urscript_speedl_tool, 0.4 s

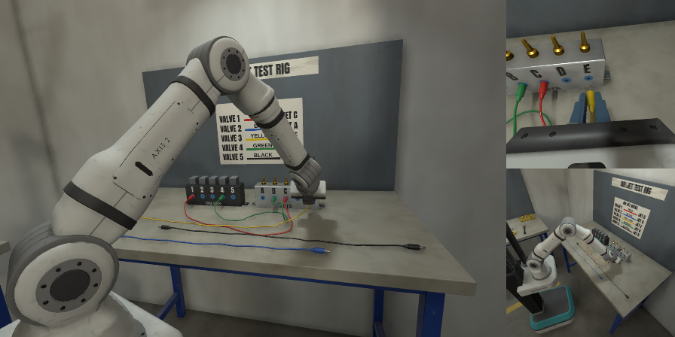R 184 313 850, 21 64 74, 96 0 -27, 13. Base. Camera 370, -1 21 98, 100 6 0

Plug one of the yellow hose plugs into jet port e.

speedl(in_tool([0.002, 0.002, 0.017, 0.02, -0.02, -0.02]), a=5)
rq_move(254)
set_base([0.000, 0.000, 0.000])
